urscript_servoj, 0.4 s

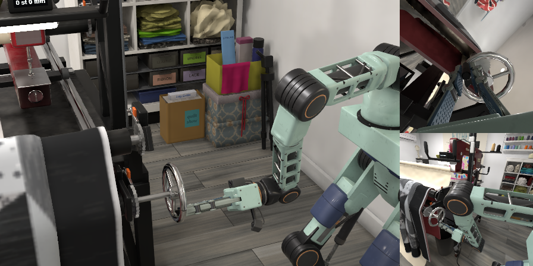R joints -19 82 -17 119 15 -105 -125, 596 -5 792, 100 2 -1, -1 83 55, 17. Torso joints 328. Camera 1012 1066 1597, -34 -82 -45, -93 38 2
servoj([-0.3320, 1.4357, -0.2967, 2.0686, 0.2644, -1.8326, -2.1789])
rq_move(224)
set_torso([0.328])

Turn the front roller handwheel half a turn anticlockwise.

servoj([-0.3367, 1.4384, -0.2830, 2.0671, 0.2956, -1.8325, -2.1938])
rq_move(149)
